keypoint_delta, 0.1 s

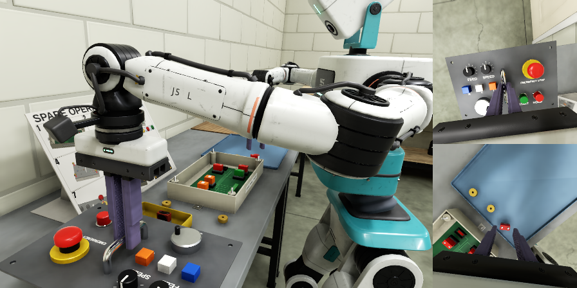R 165 335 1071, 0 100 0, 96 0 29, 46. L -131 279 389, 0 100 0, -92 0 38, 12. Base. Camera 407, 1 30 96, 100 -3 0

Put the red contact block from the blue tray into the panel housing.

R500500500501500500501500500 L501497500510500496488500505 B500500500
